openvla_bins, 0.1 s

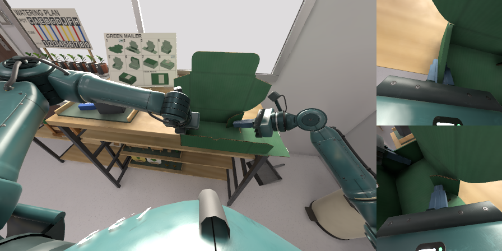R 193 -5 497, -73 6 69, 54 -57 62, 0. L -12 3 499, 9 22 97, 99 10 -11, 9. Base. Head 8 43. Camera 368, 0 -73 -68

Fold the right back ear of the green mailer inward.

127 125 131 128 128 128 1 128 128 128 128 128 128 0 128 128 128 128 128
